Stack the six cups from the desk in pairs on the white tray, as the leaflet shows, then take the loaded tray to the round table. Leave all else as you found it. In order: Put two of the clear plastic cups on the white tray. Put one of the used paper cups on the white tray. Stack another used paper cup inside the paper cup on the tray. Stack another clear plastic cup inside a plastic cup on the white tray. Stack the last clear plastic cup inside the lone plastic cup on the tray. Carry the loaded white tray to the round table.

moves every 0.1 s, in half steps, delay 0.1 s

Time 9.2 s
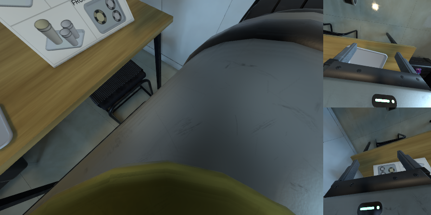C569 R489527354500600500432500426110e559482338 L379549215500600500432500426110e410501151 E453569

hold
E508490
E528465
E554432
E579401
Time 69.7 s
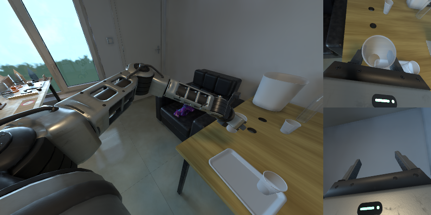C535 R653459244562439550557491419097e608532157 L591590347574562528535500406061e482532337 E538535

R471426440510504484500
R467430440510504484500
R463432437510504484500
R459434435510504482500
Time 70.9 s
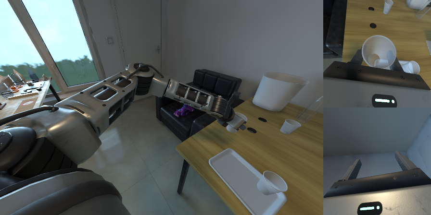C535 R621419201536411529546490412097e592524140 L591590347574562528535500406061e482532337 E538535

R435460435508504484500e484502488
R431464433508504482500
R431470431508506482500
R431474437508506484500
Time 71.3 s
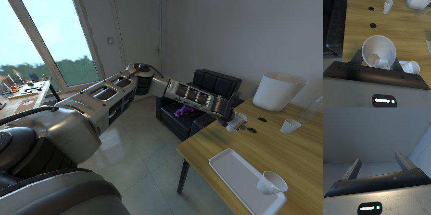C535 R607411187525406523542489410097e587524137 L591590347574562528535500406061e482532337 E538535

R439478447508504486500
R453484461506502490500
R466490472504502492500
R478494482
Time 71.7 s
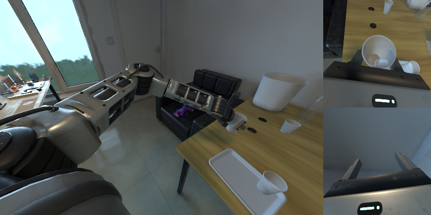C535 R594406176517403517538490408097e583524134 L591590347574562528535500406061e482532337 E538535

R492498492500500498500
hold
hold
hold
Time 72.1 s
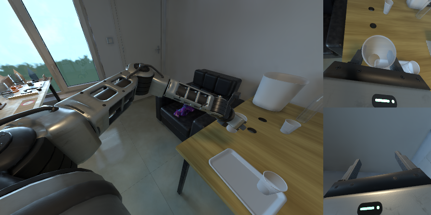C535 R592406174515403517538490408097e583524134 L591590347574562528535500406061e482532337 E538535

L498500484500502500500
L494500464
L493502442500504500500
L491506426500506500500
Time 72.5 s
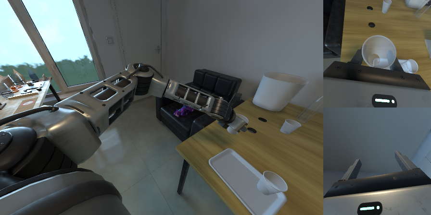C535 R592406174515403517538490408097e583524134 L590590342574562527534500406061e482532337 E538535

L491512414500508500500
L491518408500510500500
L491522406500510500500
L493526412500510500500
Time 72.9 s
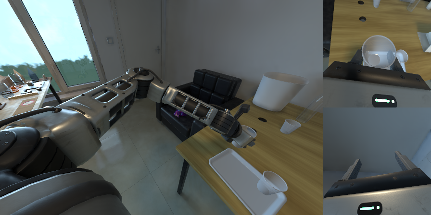C535 R592406174515403517538490408097e583524134 L588593323576562522528500404061e483537337 E538535

L497530420500510500500
L501534426500510500500
L505538432500510500500
L509540440498510500500
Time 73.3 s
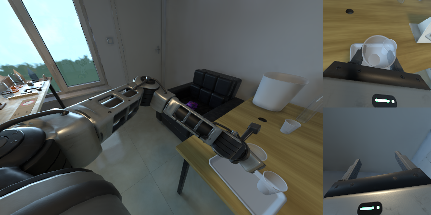C535 R592406174515403517538490408097e583524134 L587600305577561516521500402061e489544334 E538535

L513542448498510500500
L515546454500510500500
L517554460
L516560466500504500500
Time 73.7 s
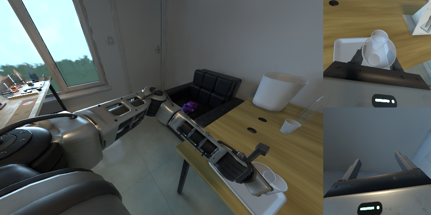C535 R592406174515403517538490408097e583524134 L590610294578562511514499401061e494553329 E538535

L516558476
L516554486
L512542492
L508530494
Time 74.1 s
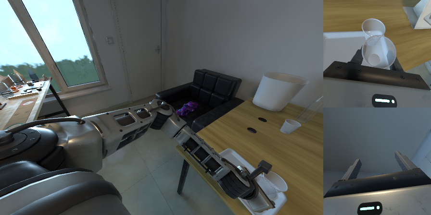C535 R592406174515403517538490408097e583524134 L594622289578562510513499401061e498561324 E538535

L504524498
L500520500
L500514500
L500510500
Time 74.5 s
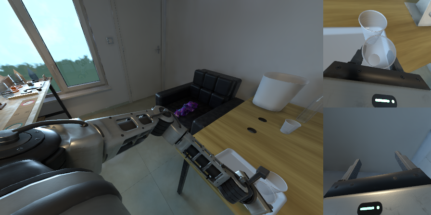C535 R592406174515403517538490408097e583524134 L594627289578562509512499401061e498564322 E538535

hold
L498504500
hold
hold
L498502500500500500534
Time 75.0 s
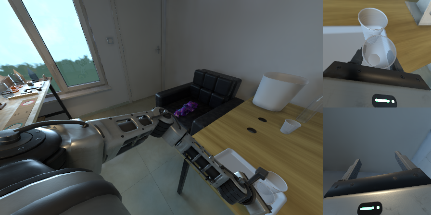C535 R592406174515403517538490408097e583524134 L594628289578561509512499401061e498564322 E538535

hold
hold
hold
L500498500
L498486498
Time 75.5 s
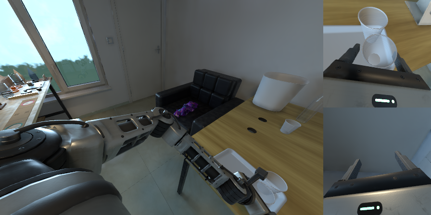C535 R592406174515403517538490408097e583524134 L594628289578561509512499401095e498565322 E538535

L494472498
L490456498
L486442500
L486428502
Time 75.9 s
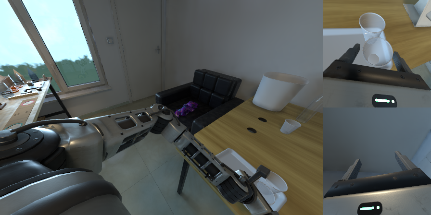C535 R592406174515403517538490408097e583524134 L592620288578561509512499401095e497559326 E538535

L486422506500498500505
L492426512504488496500
L498432518506478492500
L500434524506472490500
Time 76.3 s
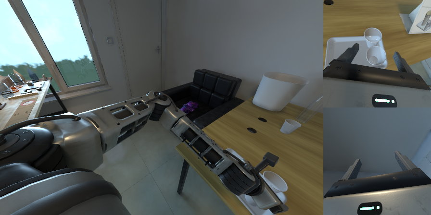C535 R592406174515403517538490408097e583524134 L590604290579559516519501402100e496550329 E538535

L502434532508470490503
L503436538508470490500
L505438546508470488500
L507438554508470488500
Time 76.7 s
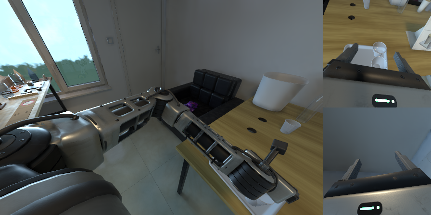C535 R592406174515403517538490408097e583524134 L590589298577552536540504409103e498546328 E538535

L509442560508470488500
L515444566508470488500
L519446572508470490504
L521452580508470490500
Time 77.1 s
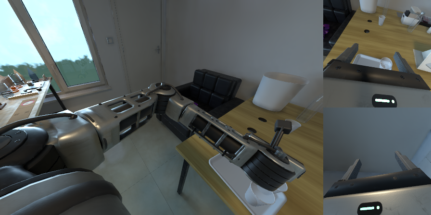C535 R592406174515403517538490408097e583524134 L593576312571542556561504421104e501542327 E538535

L521456586508470488500
L523460594508470488500
L525464596508470488500
L525470586508474490500
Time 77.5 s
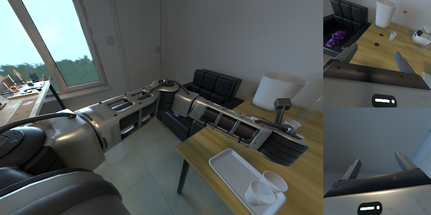C535 R592406174515403517538490408097e583524134 L598567332559533574578503437107e504540325 E538535

L521476574506480492504
L517484556504484494500
L515492540502490496500
L508496520502496498500
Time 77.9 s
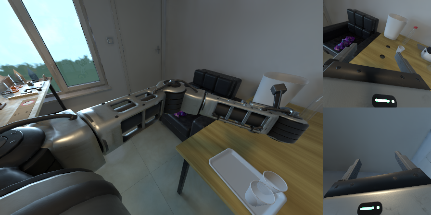C535 R592406174515403517538490408097e583524134 L603562347548527583587500450110e508540322 E538535

L502498506
L500500500
hold
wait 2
Le502510498
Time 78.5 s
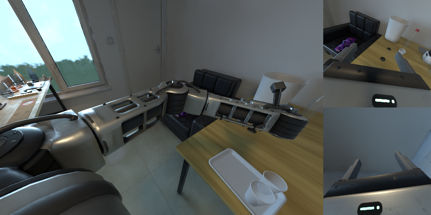C535 R592406174515403517538490408097e583524134 L604562348548526584587500451110e508540322 E538535

L502500498e498536496
Le498562492
Le498566488
Le498564482
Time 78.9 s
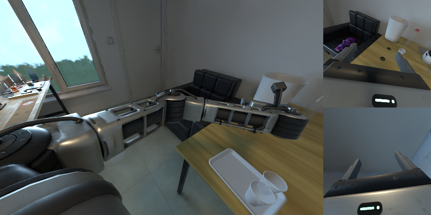C535 R592406174515403517538490408097e583524134 L604562348548527584587500451110e508550320 E538535

Le500560476
Le502558470
Le504558466
Le507554462
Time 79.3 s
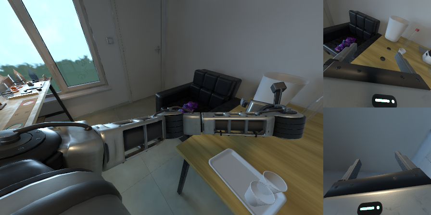C535 R592406174515403517538490408097e583525134 L604562348548527584587500451110e508564314 E538535

L500500500e509550456
Le511544452
Le513540448
L500500500e513536444
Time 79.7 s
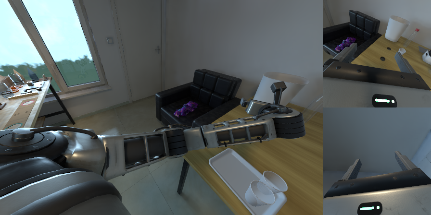C535 R592406174515403517538490408097e583524134 L604562348548527584587500451110e510573303 E538535

Le515530440
Le515520448
hold
hold
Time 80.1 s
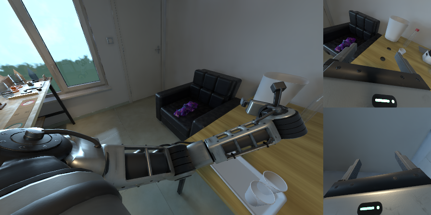C535 R592406174515403517538490408097e583525134 L604562348548527584587500451110e513578294 E538535

hold
R500504500 L500504500
R500514500e502514500 L500514500e500516496
R500520500e500522500 L500522500e502524496
R500516500 L500516500
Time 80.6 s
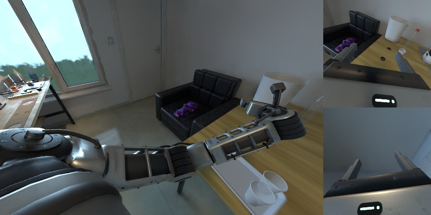C535 R592406174515403517538490408097e583525134 L604563348548526584587500451110e513579293 E538535

hold
hold
hold
hold
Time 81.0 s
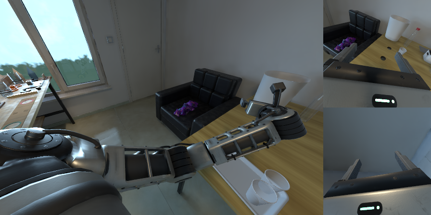C535 R592407174515403517538490408097e583525134 L604563348548526584587500451110e513578293 E538535

hold
L498500500500498500500
L498500502 B501500499
R500500498 B501500498
R500500498 L498500502 B500500497
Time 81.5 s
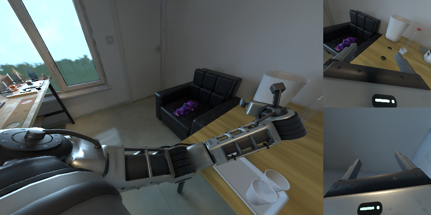C535 R592407174515403517538490408097e583525134 L603563349547526584587500451110e513578293 E538535

R498500496500502500500 L496500504 B500500496
L494500504 B500500495
R500500498 L494502506500498500500 B500500494
R500500498 L490502508 B500500493
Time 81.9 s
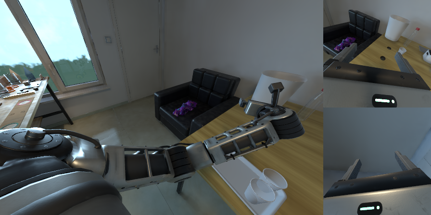C535 R592407174515403517537490408097e582525133 L602563349547526584587500451110e512579294 E538535

R498500494 L488500508500498500500 B500500491
R498500496500502500500 L488500510500496500500 B500500490
R498500496 L486500512500496500500 B500500490
L482500516500496500500 B500500489
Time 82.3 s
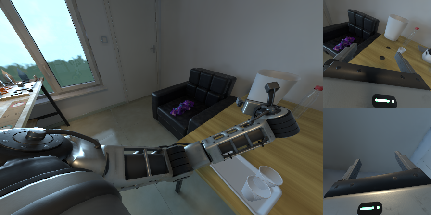C535 R592407173515403517536490407097e581525133 L600563351545526586589500454110e511580294 E538535

R498500498 L480500516500496500500 B500500488
L480498516500496500500 B500500487
R498500496500502500500 L478500516500494500500 B500500486
R498500496 L476500518500494500500 B500500485
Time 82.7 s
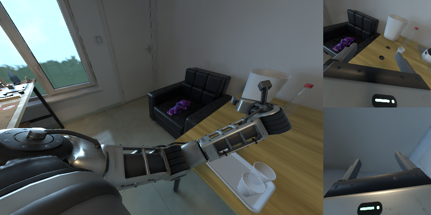C535 R591407172516403517536490407097e580525132 L595563355542526587590500456110e509581296 E538535

L474500518500494500500 B500500484
R498500498 L472500520500494500500 B500500483
R498500498 L470500522500494500500 B500500483
R498500498 L469500523500494500500 B500500482
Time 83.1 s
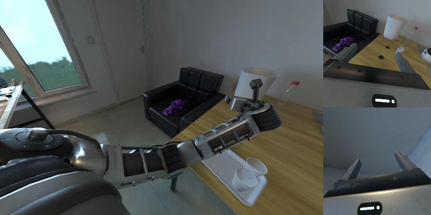C535 R591407172516403517535490407097e579525132 L589563359538526589592500461110e506583298 E538535

R500500498500502500500 L468500522500492500500 B500500481
R500500496 L466500524500492500500 B500500480
L465500525500492500500 B500500480
R498500498 L461502525500492500500 B500500480
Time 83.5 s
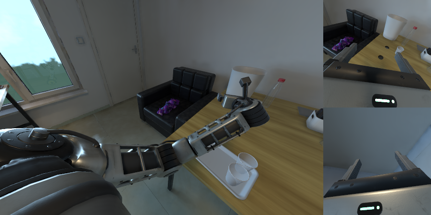C535 R591407171516403516534490407097e579526131 L582563364533526591594500466110e503584300 E538535

L458500524500492500500 B500500479
L458500522500492500500 B500500478
R498500498 L459500523500492500500 B500500478
L457500526500490500500e486512505 B500500477
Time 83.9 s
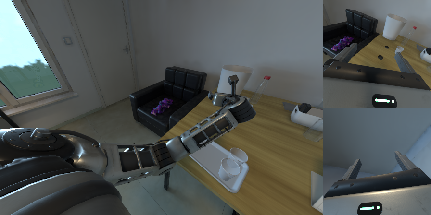C535 R591407171516403516534490407097e578526131 L573563369528526592596500471110e499587302 E538535

L454500524500490500500 B500500477
R500500498500502500500 L454500523500490500500 B500500476
L451500524500490500500 B500500476
L451500524500490500500 B500500476
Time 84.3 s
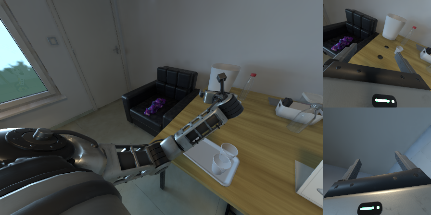C535 R590406170516403516534490406097e578525131 L562562374521526594598500479110e495589303 E538535

L448500522500490500500 B500500476
L448500521500490500500 B500500476
L449500522500490500500 B500500476
L449500523500490500500 B500500475
